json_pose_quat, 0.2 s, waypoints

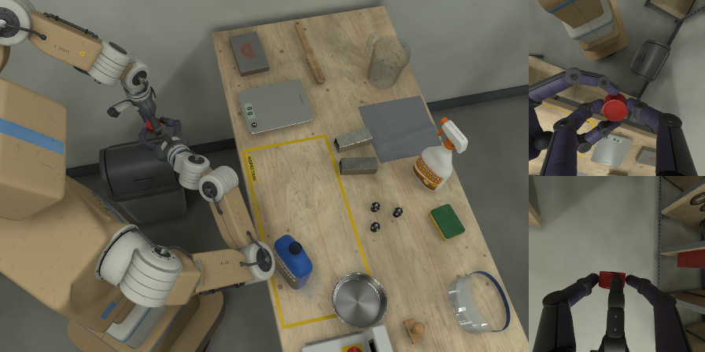R 366 38 226, 32 87 -37, -94 34 0, 38, tips 0 -35 146, 0 20 147. L 370 46 232, 0 0 -100, 34 94 0, 29, tips 0 20 145, 0 -26 146. Camera -62 -567 1374, 37 22 -90, 54 -84 2
{"right": {"position": [0.366, 0.038, 0.226], "rotation": [0.459, -0.475, 0.679, 0.320], "gripper": 0.038, "thumb": [0.000, -0.035, 0.146], "index": [0.000, 0.020, 0.147]}, "left": {"position": [0.370, 0.046, 0.232], "rotation": [0.001, 0.172, 0.985, -0.001], "gripper": 0.029, "thumb": [0.000, 0.020, 0.145], "index": [0.000, -0.026, 0.146]}}

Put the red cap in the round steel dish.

{"right": {"position": [0.366, 0.038, 0.227], "gripper": 0.020, "thumb": [0.000, -0.027, 0.144], "index": [0.000, 0.009, 0.143]}, "left": {"gripper": 0.014, "thumb": [0.000, -0.011, 0.129], "index": [0.000, 0.024, 0.115]}}
